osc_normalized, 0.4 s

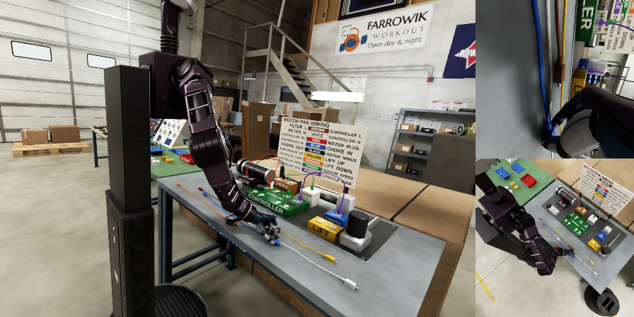R 238 -449 11, 4 -76 -65, 100 5 0, 1, tips 12 30 104, 13 51 105, 6 37 58, -8 34 52, -17 34 47. Base. Camera -330 -875 463, 64 73 -24, 77 -64 8

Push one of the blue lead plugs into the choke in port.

[0.007, 0.003, 0.110, 0.032, 0.002, 0.000, 0.99, 0.000, 0.000, 0.000, 0.000, 0.000, 0.000, 0.001, 0.001, -0.019, 0.001, 0.000, -0.018, -0.004, -0.001, -0.024, 0.000, 0.000, 0.000]
